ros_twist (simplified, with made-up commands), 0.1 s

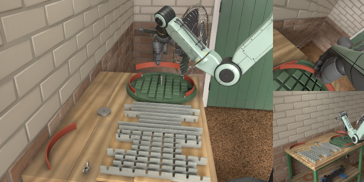R 483 -406 99, 0 4 -100, -21 -98 -4, 0, tips 19 47 148, 31 64 150, 8 64 150, -14 52 67. Base. Camera 776 733 514, -14 -88 -44, -99 16 -1

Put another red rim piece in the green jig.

twist: {linear: {x: -0.111, y: -0.125, z: -0.040}, angular: {x: 0.01, y: -0.01, z: -0.26}}
gripper: {position: 0.000}
thumb: {thumb_x: 0.000, thumb_y: 0.000, thumb_z: 0.000}
index: {index_x: 0.000, index_y: 0.000, index_z: 0.000}
middle: {middle_x: 0.000, middle_y: 0.000, middle_z: 0.000}
ring: {ring_x: 0.000, ring_y: 0.000, ring_z: 0.000}
cmd_vel: {linear: {x: 0.000, y: 0.000}, angular: {z: 0.00}}
